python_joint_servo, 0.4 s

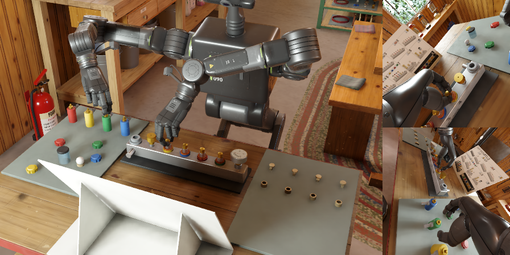R joints 137 82 -111 112 114 -68 -21, 435 -329 99, 0 1 -100, 65 76 1, 43, tips 15 18 124, 24 75 125, 6 75 125, -10 40 66, -22 39 59. L joints 135 12 -114 101 85 -53 72, 507 -60 86, 0 0 -100, -93 38 0, 6, tips 15 -37 124, 23 -57 125, 6 -58 125, -10 -43 55, -22 -42 51. Torso joints 178. Base. Camera 1540 442 896, -77 -32 -56, -38 92 0
right.servo_j([2.399, 1.435, -1.941, 1.946, 1.983, -1.190, -0.367])
right.gripper.move(0.043)
right.move_thumb(0.015, 0.018, 0.124)
right.move_index(0.024, 0.075, 0.125)
right.move_middle(0.006, 0.075, 0.125)
right.move_ring(-0.010, 0.040, 0.066)
right.move_little(-0.022, 0.039, 0.059)
left.servo_j([2.355, 0.209, -1.985, 1.763, 1.490, -0.933, 1.254])
left.gripper.move(0.006)
left.move_thumb(0.015, -0.037, 0.124)
left.move_index(0.023, -0.057, 0.125)
left.move_middle(0.006, -0.058, 0.125)
left.move_ring(-0.010, -0.043, 0.055)
left.move_little(-0.022, -0.042, 0.051)
torso.move(0.178)
base.move(0.000, 0.000, 0.000)

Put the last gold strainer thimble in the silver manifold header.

right.servo_j([2.390, 1.440, -1.945, 1.961, 1.974, -1.176, -0.361])
right.move_thumb(0.015, 0.017, 0.124)
right.move_little(-0.021, 0.039, 0.059)
left.servo_j([2.353, 0.209, -1.986, 1.763, 1.490, -0.933, 1.254])
left.gripper.move(0.000)
left.move_thumb(0.016, -0.059, 0.115)
left.move_index(0.021, -0.048, 0.122)
left.move_middle(0.005, -0.046, 0.119)
left.move_ring(-0.010, -0.044, 0.055)
left.move_little(-0.021, -0.042, 0.051)
